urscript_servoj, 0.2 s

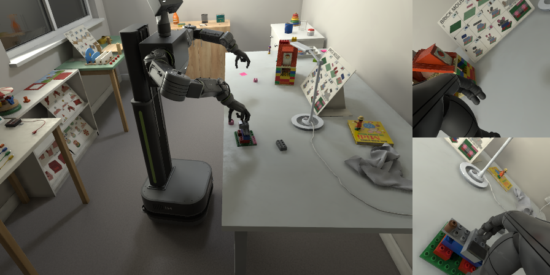R joints 100 62 -123 133 38 -57 81, 437 -192 851, -2 0 -100, 99 16 -2, 64, tips 13 0 105, 20 76 105, 5 78 105, -8 34 55, -18 33 50. L joints 111 103 -117 131 56 -61 47, 402 402 907, 0 0 -100, -98 -18 0, 52, tips 13 -7 104, 20 -71 105, 6 -72 105, -8 -34 55, -18 -33 50. Torso joints 666. Base. Camera 554 -1363 1527, -20 81 -55, 98 20 -6
servoj([1.7474, 1.0790, -2.1535, 2.3236, 0.6561, -1.0007, 1.4168]) # right
rq_move(51) # right
set_thumb([0.013, 0.000, 0.105]) # right
set_index([0.020, 0.076, 0.105]) # right
set_middle([0.005, 0.078, 0.105]) # right
set_ring([-0.008, 0.034, 0.055]) # right
set_little([-0.018, 0.033, 0.050]) # right
servoj([1.9342, 1.7933, -2.0427, 2.2904, 0.9734, -1.0574, 0.8249]) # left
rq_move(91) # left
set_thumb([0.013, -0.007, 0.104]) # left
set_index([0.020, -0.071, 0.105]) # left
set_middle([0.006, -0.072, 0.105]) # left
set_ring([-0.008, -0.034, 0.055]) # left
set_little([-0.018, -0.033, 0.050]) # left
set_torso([0.666])
set_base([0.000, 0.000, 0.0000])

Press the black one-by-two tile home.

servoj([1.7507, 1.0722, -2.1506, 2.3050, 0.6718, -0.9858, 1.3976]) # right
rq_move(115) # right
set_thumb([0.013, 0.011, 0.105]) # right
set_index([0.020, 0.064, 0.105]) # right
set_middle([0.005, 0.066, 0.105]) # right
set_ring([-0.008, 0.034, 0.054]) # right
set_little([-0.018, 0.033, 0.049]) # right
set_thumb([0.013, -0.007, 0.105]) # left
set_index([0.020, -0.072, 0.105]) # left
set_base([0.000, 0.000, 0.0006])
